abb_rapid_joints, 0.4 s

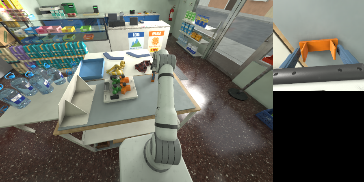R joints 16 56 60 0 64 98, 737 -189 57, 0 0 -100, -92 40 0, 95. Torso joints 509. Base. Camera 2 136 678, 66 -12 -75, -18 -98 0
MoveAbsJ [15.6,56.3,59.8,0.1,64.0,97.6], vmax, fine, tool0;
g_MoveTo 95.3;
Set_torso [508.9];
Set_base [0.0,0.0,0.0];

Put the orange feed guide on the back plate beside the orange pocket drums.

MoveAbsJ [15.6,56.1,60.1,0.1,63.8,97.6], vmax, fine, tool0;
g_MoveTo 61.3;
